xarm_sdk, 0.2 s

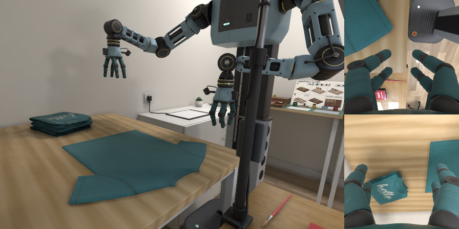R 469 -449 1101, 0 0 -100, 0 100 0, 112, tips 19 -66 131, 19 66 131, -19 66 131, -19 -66 131. L 289 70 941, -1 0 -100, -100 -6 1, 34, tips 19 25 131, 19 -25 131, -19 -25 131, -19 26 131. Base. Camera 921 449 1114, -68 -71 -21, -73 69 4
right.set_servo_cartesian([468.7, -449.1, 1101.5, -179.8, 0.0, -180.0])
right.set_gripper_position(850)
right.move_thumb(18.6, -65.9, 131.2)
right.move_index(18.6, 65.7, 131.2)
right.move_middle(-18.6, 65.7, 131.2)
right.move_ring(-18.6, -65.7, 131.2)
left.set_servo_cartesian([288.6, 69.8, 941.2, 179.6, 0.0, -86.3])
left.set_gripper_position(262)
left.move_thumb(18.6, 25.4, 131.1)
left.move_index(18.6, -25.2, 131.1)
left.move_middle(-18.6, -25.2, 131.1)
left.move_ring(-18.6, 25.5, 131.1)
base.move(0.0, 0.0, 0.0)

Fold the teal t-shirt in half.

right.set_servo_cartesian([468.8, -448.7, 1101.6, -179.8, 0.0, -180.0])
left.set_servo_cartesian([288.6, 70.0, 941.2, 179.7, 0.0, -86.3])
left.set_gripper_position(260)
left.move_thumb(18.6, 25.3, 131.5)
left.move_index(18.6, -25.1, 131.5)
left.move_middle(-18.6, -25.1, 131.5)
left.move_ring(-18.6, 25.2, 131.4)
base.move(1.6, -8.2, 0.0)
